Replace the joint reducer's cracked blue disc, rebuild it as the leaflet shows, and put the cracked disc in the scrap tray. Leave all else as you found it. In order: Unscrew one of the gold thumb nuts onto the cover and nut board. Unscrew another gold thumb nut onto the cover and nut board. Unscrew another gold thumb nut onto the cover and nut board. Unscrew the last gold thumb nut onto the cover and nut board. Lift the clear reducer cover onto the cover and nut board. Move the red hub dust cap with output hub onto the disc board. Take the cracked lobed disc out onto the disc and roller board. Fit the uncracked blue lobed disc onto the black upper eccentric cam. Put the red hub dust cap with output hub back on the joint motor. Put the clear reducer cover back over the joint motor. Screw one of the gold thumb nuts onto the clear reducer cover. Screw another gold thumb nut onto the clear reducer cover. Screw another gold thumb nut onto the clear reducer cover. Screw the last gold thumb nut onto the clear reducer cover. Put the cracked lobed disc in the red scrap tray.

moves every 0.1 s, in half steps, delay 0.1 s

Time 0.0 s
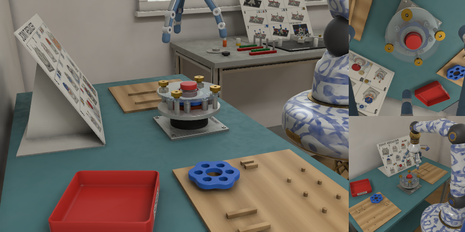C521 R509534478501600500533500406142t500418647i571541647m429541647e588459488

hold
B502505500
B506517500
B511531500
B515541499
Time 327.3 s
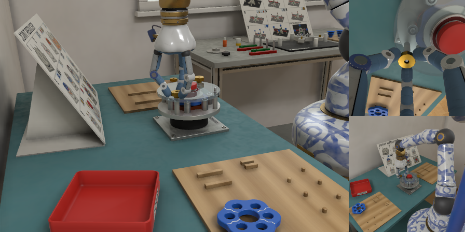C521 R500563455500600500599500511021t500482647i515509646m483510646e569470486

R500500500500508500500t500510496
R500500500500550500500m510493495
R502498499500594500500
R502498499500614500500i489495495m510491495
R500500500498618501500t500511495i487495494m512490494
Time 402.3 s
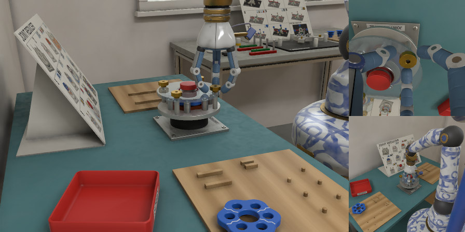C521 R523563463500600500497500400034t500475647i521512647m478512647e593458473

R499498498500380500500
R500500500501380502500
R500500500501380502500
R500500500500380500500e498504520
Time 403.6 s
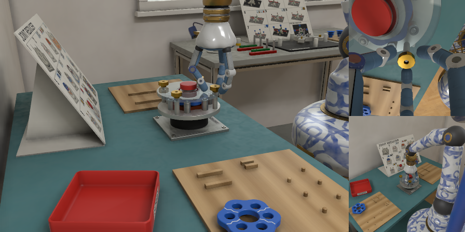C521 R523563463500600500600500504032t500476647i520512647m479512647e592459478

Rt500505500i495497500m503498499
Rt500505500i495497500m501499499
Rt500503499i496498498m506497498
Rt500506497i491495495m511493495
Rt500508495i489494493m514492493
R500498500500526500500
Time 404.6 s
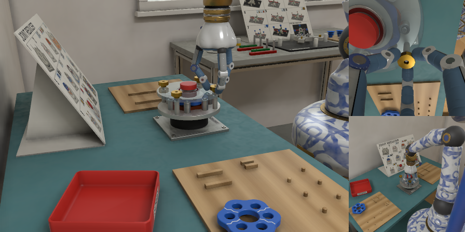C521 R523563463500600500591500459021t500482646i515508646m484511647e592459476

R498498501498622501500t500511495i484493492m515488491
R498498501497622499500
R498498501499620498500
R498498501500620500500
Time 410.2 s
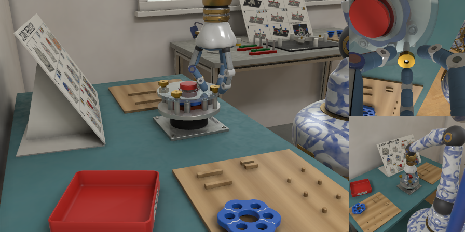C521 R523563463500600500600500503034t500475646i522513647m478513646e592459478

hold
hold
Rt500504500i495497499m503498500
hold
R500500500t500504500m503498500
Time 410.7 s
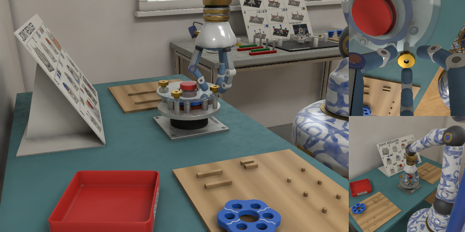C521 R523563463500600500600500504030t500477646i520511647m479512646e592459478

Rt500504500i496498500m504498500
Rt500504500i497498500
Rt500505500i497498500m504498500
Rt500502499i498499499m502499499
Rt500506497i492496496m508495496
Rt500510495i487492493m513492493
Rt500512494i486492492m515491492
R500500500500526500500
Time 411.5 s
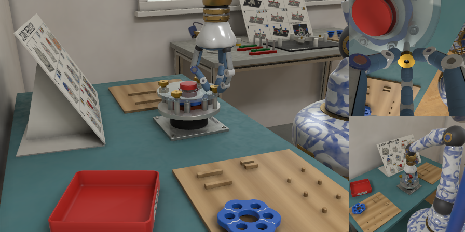C521 R523563463500600500600500504021t500482646i515509646m483510646e592459478

R500500500500574500500
R500498500500608500500t500509496i489494494m511493494
R500498500498620501500t500510495i487493493m513492493
R500500500498620501500m513491492
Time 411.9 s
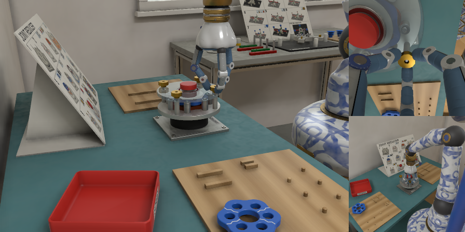C521 R523563463500600500591500458020t500482646i515508646m484510646e592459476

R500500500497622499500i486492492
R500498500499620498500m513490493
R500498500499620498500
R498500501500620500500
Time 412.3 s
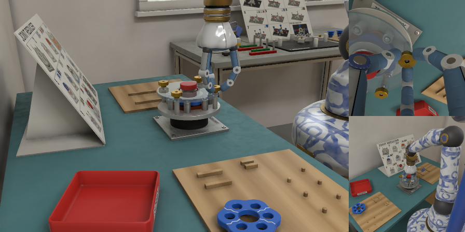C521 R524563463500600500525500403020t500483646i515508646m484510646e593458473

R498498501500620500500
R498498501500620500500
R498500501498622501500i485493492m512490493
R498498501498620501500
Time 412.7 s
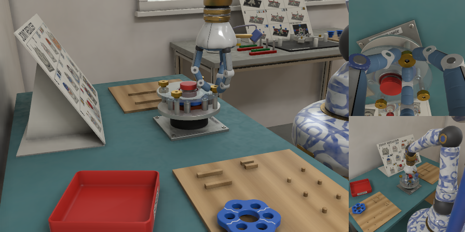C521 R523563463500600500440500420020t500482646i516508646m485510646e592458471

R499498503500620500500
R499500503499620498500
R501500502498622501500i484494492m511491493
R501498502498620501500
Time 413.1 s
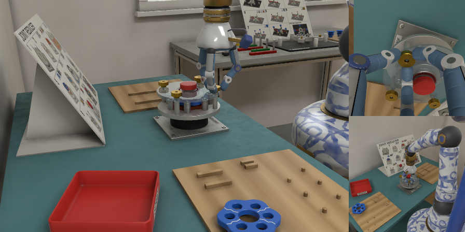C521 R523563463500600500400500497020t500482646i516508646m485510646e592458470

R501498502500622500500
R499500503499620498500
R501498502500620500500
R501498502500620500500e500500504
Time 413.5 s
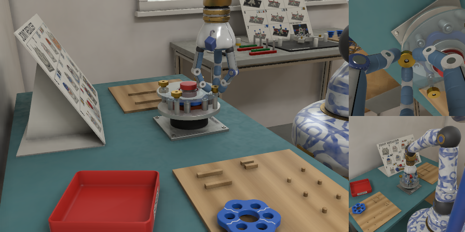C521 R523563463500600500435500576020t500482646i515508646m484509646e592458469

R501500502498620501500
R501498502498622501500
R502498499500620500500
R500500500500592500500
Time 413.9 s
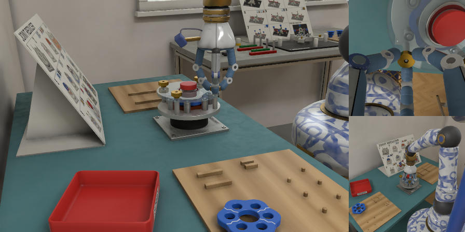C521 R523563463500600500520500598020t500482646i515508646m484510646e592458470

R500498500500546500500t500508497i488499495m505491496
Rt500509496i486501495m506487495
Rt500510496i484501494m507485494
Rt501511495i483501493m508484493
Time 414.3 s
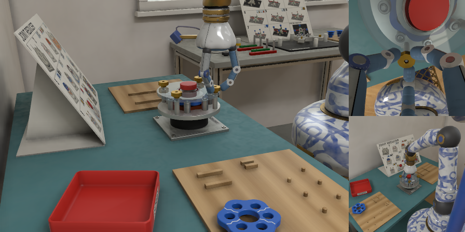C521 R523563463500600500558500581020t500482646i516505645m486513646e592458469

Rt500506498i492499497m505493497
Rt500499500i500499500m500501500
R502496499i501500500m499501500
Rt500498500i501502500m498500500
Rt500498500i501502500m497500500
Rt500497500i501502500m497501500
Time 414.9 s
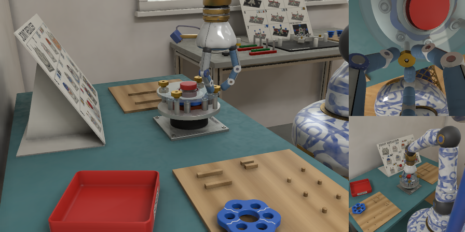C521 R523563463500600500558500581025t500480646i519505646m484514646e592458469

Rt500494500i506507500m494502500
Rt500499500i501504500m498498500
R500488500t500496500i504505500m495500500
R500472500i502503500
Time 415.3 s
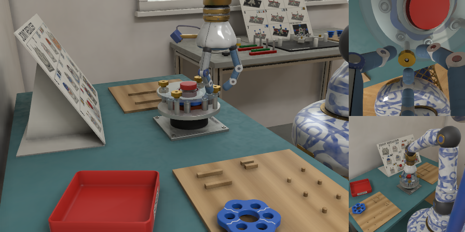C521 R523563463500600500558500581033t500476646i522510646m480514646e593458469

R501462478500486500500
R501462448500466500500i501502500m498500500
R501474417500438500500
R502490393500412500500
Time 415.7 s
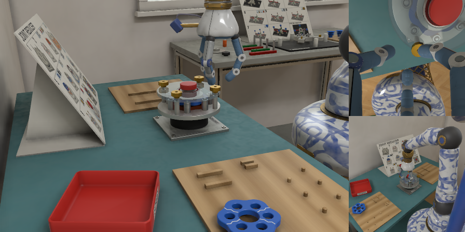C521 R523555455500600500543500590039t500473646i524513646m477514646e596457467

R502506381499396498500
R501516380499390498500
R500522382500390500500e439516500
R502526381498390501500
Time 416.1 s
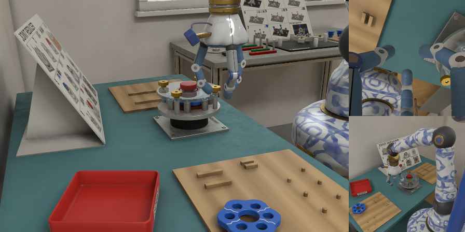C521 R524557430501600501468499595039t500473646i524514646m476514646e590459465

R502528381497390499500
R501530380497388499500
R502532381498388501500
R503532383498390501500e415552465
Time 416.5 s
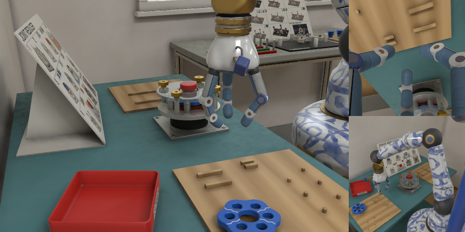C521 R524563405501600501408500540039t500473646i524514646m476514646e573465462

R502530381498390501500e414560456
R500530382498388501500e421566445
R501532391498390501500e435568441
R501532406498392501500e448568443
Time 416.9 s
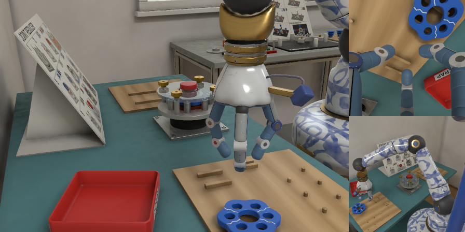C521 R525569380500600501408501460039t500473646i524514646m476514646e555477452

R500530432498412501500e464556457
R500528458498438501500e476540473
R501520478498464501500
hold
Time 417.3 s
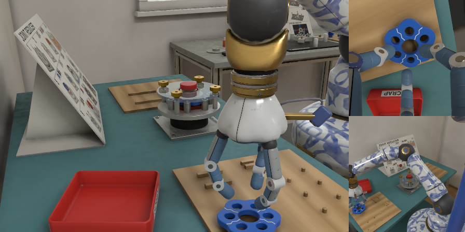C521 R525575367500600501446501416039t500473646i524514646m476514646e547490442

hold
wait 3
R498500501
hold
hold
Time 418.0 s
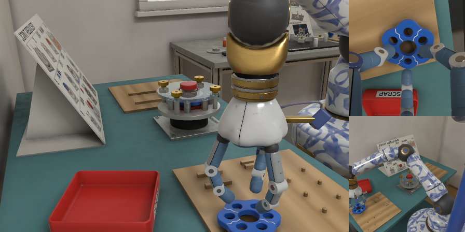C521 R525576367500600500448500415039t500473646i524514646m476514646e546490442

hold
R502514499500498500500
R503526498500496500500
R503528498
R502522499
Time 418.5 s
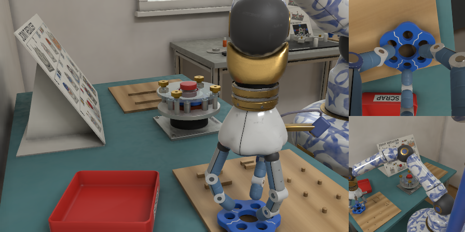C521 R525580366500600500449500414039t500473646i524514646m476514646e545492441

R500520500
R500516500
R501510502
Rm500500501
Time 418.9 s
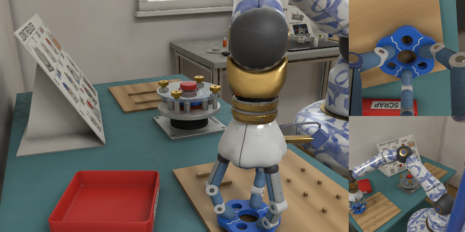C521 R525583366500600500449500414039t500473646i524514646m476514646e545493440

R500502500i500500501
hold
Rt500503499i495497498m505497498
Rt500515494i481489491m519489491
Rt500525488i470482481m531482481
Rt500527486i467481478m533481478
Rt500520491i473485483m527485483
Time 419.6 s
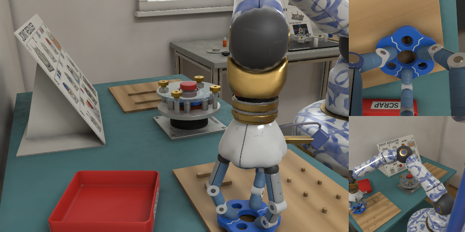C521 R525583366500600500449500414030t500478644i520512645m480512645e545493440

R500504500t500519491i472484482m528484482
R500502500t500519490i471484481m529484481
R500496500t500520489i471483480m529483480
R500492500t500521489i470483479m530483479
R501486502t500519490i472484481m528484481
R501480502t500514493i478487487m522487487
